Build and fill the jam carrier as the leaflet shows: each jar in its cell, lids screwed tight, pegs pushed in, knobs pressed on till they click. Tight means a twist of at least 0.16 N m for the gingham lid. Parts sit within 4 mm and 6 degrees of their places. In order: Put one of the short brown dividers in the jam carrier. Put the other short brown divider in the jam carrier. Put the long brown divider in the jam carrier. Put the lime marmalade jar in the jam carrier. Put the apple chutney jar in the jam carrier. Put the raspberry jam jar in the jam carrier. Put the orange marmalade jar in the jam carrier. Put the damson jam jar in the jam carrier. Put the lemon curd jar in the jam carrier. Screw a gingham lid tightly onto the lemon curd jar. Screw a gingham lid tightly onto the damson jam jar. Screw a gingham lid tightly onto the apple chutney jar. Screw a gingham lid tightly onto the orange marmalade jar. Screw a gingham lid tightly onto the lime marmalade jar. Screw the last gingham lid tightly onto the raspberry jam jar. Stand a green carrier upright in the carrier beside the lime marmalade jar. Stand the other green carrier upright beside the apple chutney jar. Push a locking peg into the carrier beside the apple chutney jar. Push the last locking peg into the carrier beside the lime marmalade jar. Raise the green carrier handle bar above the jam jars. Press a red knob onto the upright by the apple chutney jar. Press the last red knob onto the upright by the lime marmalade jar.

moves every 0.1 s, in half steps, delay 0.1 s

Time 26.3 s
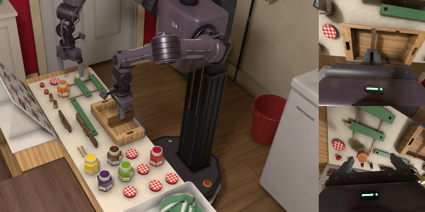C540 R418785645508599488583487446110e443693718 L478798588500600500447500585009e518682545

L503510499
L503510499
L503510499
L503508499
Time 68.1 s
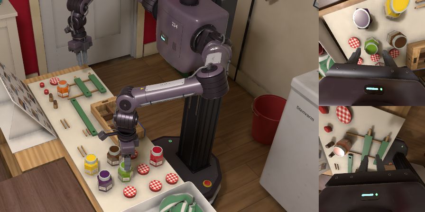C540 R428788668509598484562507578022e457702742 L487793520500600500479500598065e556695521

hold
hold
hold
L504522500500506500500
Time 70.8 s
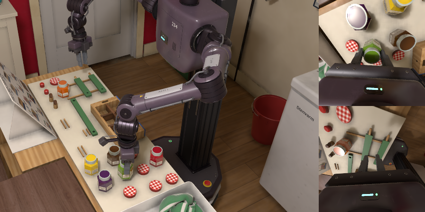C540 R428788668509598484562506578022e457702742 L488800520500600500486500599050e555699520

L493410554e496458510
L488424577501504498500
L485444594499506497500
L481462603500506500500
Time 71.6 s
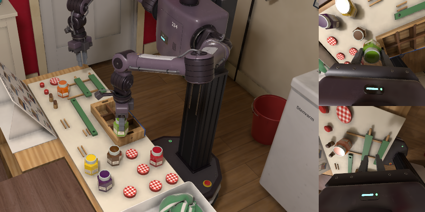C540 R428788668509598484562507578022e457702742 L480779558500600499493501600050e544686526

L486534588502506501500e434516528
L491542565502504501500
L497540536
L500530512
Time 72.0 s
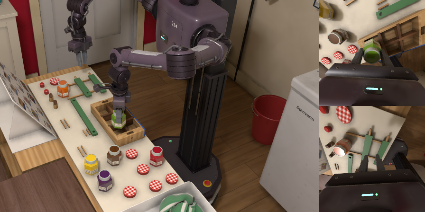C540 R428788668509598484562507578022e457701741 L477789576500600500496500600050e529689533

L502518501
L503510499
L503504499
hold
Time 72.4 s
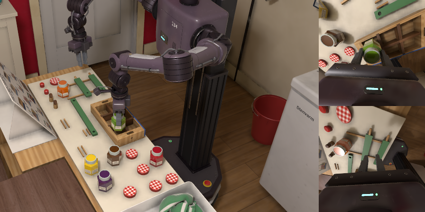C540 R428788668509598484562507578022e457701741 L477792576500600500496500600050e528690533

hold
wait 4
L504500498
L504504498500502500500
L504510498
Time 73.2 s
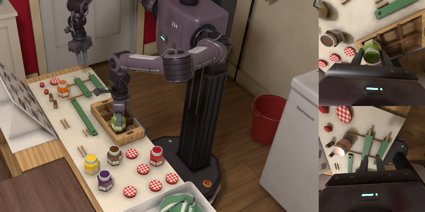C540 R428788668509598484562507578022e457701741 L477793576500600500496500600050e528691533

L503514499
L503518499
L503522499
L503526499
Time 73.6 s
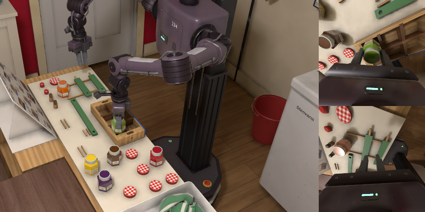C540 R428788668509598484562507578022e457701741 L477797576500600500497500600050e527693533

L503526499
L503520499499500502500
L504514500
L504508500
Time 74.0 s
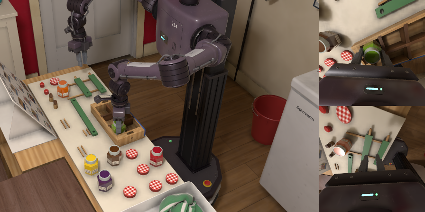C540 R428788668509598484562507578022e457701741 L477802576500600500497500600050e526696533

L503502499
hold
L502498501
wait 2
L503500499500500500514
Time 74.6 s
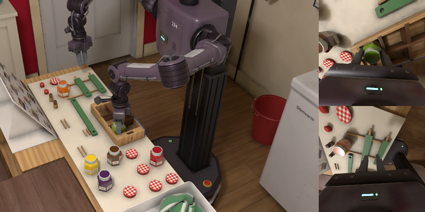C540 R428788668509598484562507578022e457701741 L477803576500600500497500600050e525697533

L503500499500500500511
hold
hold
hold
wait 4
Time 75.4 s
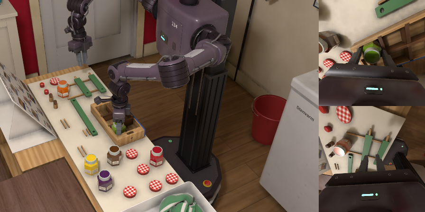C540 R428788668509598484562507578022e457701741 L477803576500600500497500600061e525697533

hold
L503478499
L501458498500500500505
L502452497e513468498
L502456489500498500500
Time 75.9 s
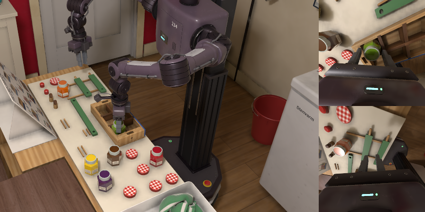C540 R428788668509598484562507578022e457701741 L477799576500600500497500600061e527695533

L500464465500492500500
L499474436500486500500
L498482407500482500500
L496490392500480500500
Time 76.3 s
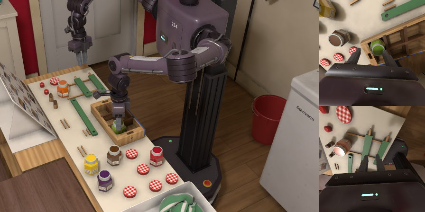C540 R428788668509598484562507578022e457702741 L477791568499600499491501600066e532690531

L496498395501480498500
L496506406500482500500
L498512433500486500500
L501514461500492500500
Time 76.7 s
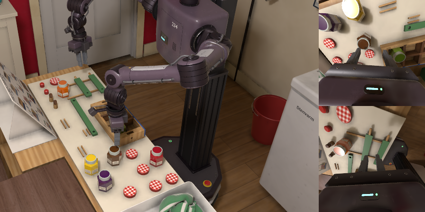C540 R428788668509598484562507578022e457702741 L475791546500600500477500597066e541691526

L503512480
L502508492
Le493496503
hold
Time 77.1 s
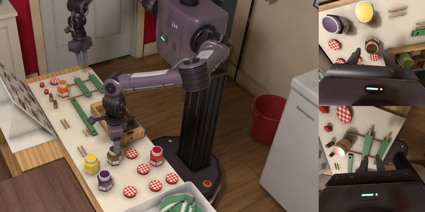C540 R428788668509598484562507578022e457702742 L475793540500600500473500596066e541693525

hold
hold
L502524501
L502546501
